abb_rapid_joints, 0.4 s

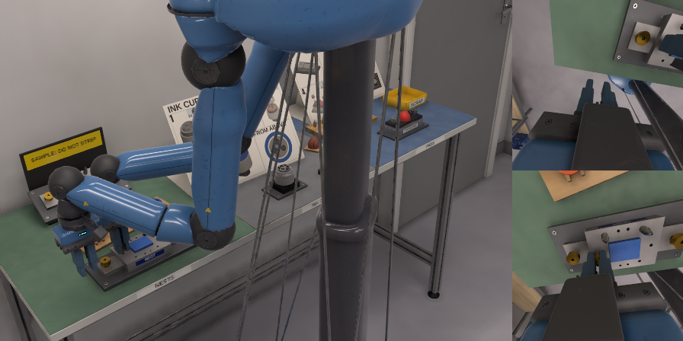R joints -44 22 73 0 -95 74, 433 123 61, 0 0 -100, -50 -86 0, 10. L joints 10 0 113 0 -112 -40, 417 278 117, 0 0 -100, -50 -87 0, 18. Torso joints 834. Base. Camera -370 1124 968, 34 -80 -50, -93 -36 -5
T_ROB_R: MoveAbsJ [-43.8,21.8,73.1,0.2,-94.7,74.0], vmax, fine, tool0;
T_ROB_R: g_MoveTo 10.2;
T_ROB_L: MoveAbsJ [10.5,-0.4,112.6,0.1,-112.1,-40.4], vmax, fine, tool0;
T_ROB_L: g_MoveTo 18.2;
Set_torso [833.6];
Set_base [0.0,0.0,0.0];

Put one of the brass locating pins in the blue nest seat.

T_ROB_R: MoveAbsJ [-43.8,21.9,71.6,0.2,-93.2,73.9], vmax, fine, tool0;
T_ROB_R: g_MoveTo 0.0;
Set_base [0.1,0.1,0.0];
